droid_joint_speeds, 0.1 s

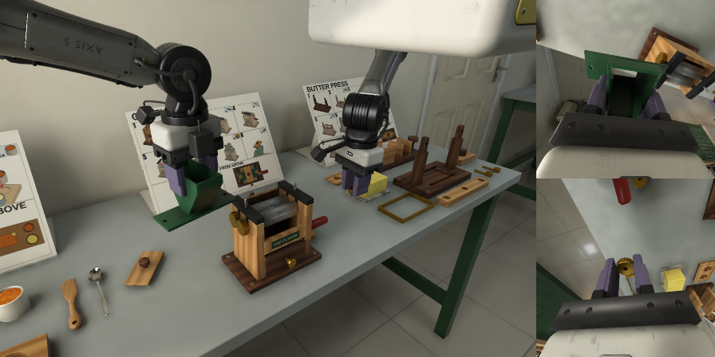R joints 71 31 -135 125 -141 61 -149, 247 -152 992, 0 0 -100, 100 -9 0, 25. L joints 77 53 -121 138 -129 70 -76, 278 215 1103, 0 -1 -100, 17 -99 1, 48. Torso joints 699. Base. Camera -189 381 1349, 74 -50 -45, -56 -83 -1

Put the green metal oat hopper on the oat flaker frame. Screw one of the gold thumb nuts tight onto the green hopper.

[0.00, 0.00, 0.00, 0.00, 0.00, 0.00, 0.00, 0.80, -0.05, -0.38, 0.14, -0.02, 0.07, 0.15, 0.21, 0.55, 0.001, 0.000, 0.000, 0.00]
